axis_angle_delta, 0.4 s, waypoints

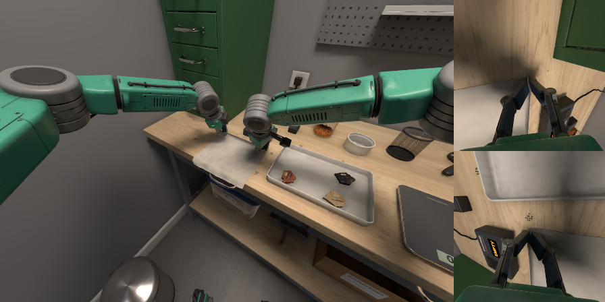R 611 -67 18, 41 -21 -89, -64 62 -45, 3. L 695 99 17, 42 -21 -88, 88 -16 46, 3. Base. Head 8 42. Camera 129 12 420, 74 10 -67, 13 -99 0

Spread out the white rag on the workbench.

right position: 0.0 0.0 0.0; gripper: 0.0
left position: 0.0 0.0 0.0; gripper: 0.0
base: 0.0 0.0 0.0
head: -0.2 -0.1
